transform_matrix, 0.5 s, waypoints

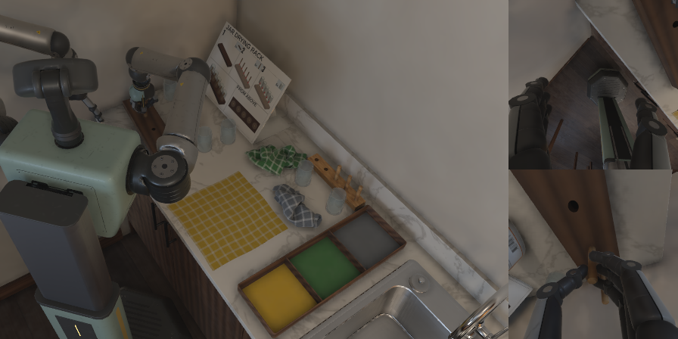R 634 76 995, 26 14 -95, -48 88 -1, 9, tips 0 -16 145, 23 3 145, 0 11 147, -23 3 145. L 432 222 1094, 0 0 -100, 0 -100 0, 126, tips 0 76 145, 23 -74 147, 0 -74 147, -23 -74 147. Base. Camera -668 -554 2320, 64 9 -76, 22 -97 8
right matrix: -0.838 -0.479 0.263 0.634 -0.458 0.878 0.138 0.076 -0.297 -0.005 -0.955 0.995; gripper: 0.009; thumb: 0.000 -0.016 0.145; index: 0.023 0.003 0.145; middle: 0.000 0.011 0.147; ring: -0.023 0.003 0.145
left matrix: 1.000 0.001 -0.001 0.432 0.001 -1.000 -0.001 0.222 -0.001 0.001 -1.000 1.094; gripper: 0.126; thumb: 0.000 0.076 0.145; index: 0.023 -0.074 0.147; middle: 0.000 -0.074 0.147; ring: -0.023 -0.074 0.147
base: 0.000 0.000 0.000

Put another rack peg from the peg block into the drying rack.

right matrix: -0.838 -0.479 0.260 0.633 -0.460 0.878 0.136 0.077 -0.294 -0.005 -0.956 0.995; gripper: 0.011; thumb: 0.000 -0.017 0.145; index: 0.023 0.004 0.145; middle: 0.000 0.012 0.147; ring: -0.023 0.004 0.145
left matrix: 1.000 0.001 -0.002 0.432 0.001 -1.000 -0.001 0.222 -0.002 0.001 -1.000 1.094
